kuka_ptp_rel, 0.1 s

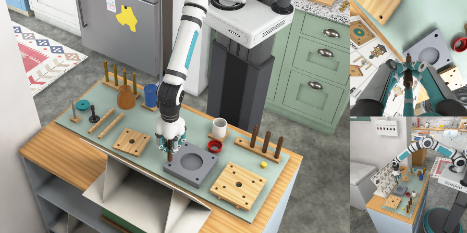R joints -25 56 74 0 50 -79, 648 278 146, -1 0 -100, -24 97 0, 11, tips 0 -12 145, 11 -3 147, 8 11 146, -9 12 146, -14 -4 147. Torso joints 878. Base. Camera 1360 1018 1333, -50 -50 -71, -72 69 2

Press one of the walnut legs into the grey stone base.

GRIP(14.7)
